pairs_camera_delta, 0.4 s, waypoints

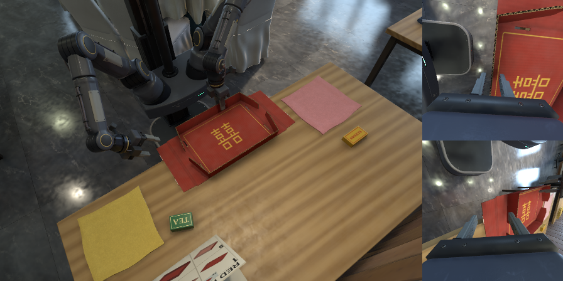R -240 25 1038, 59 9 80, 58 -74 -34, 70. L 41 -161 1162, 14 63 77, 53 61 -59, 30. Base. Camera 1706, -8 -55 -83

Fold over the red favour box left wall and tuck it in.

R: position x=+4 y=+1 z=+9 rotation rx=-0.1 ry=+0.0 rz=+0.0 | L: position x=-3 y=-22 z=-41 rotation rx=+0.1 ry=-3.1 rz=-3.5 grip=+5 | base forward=+0 left=+0 turn_left=+0.0
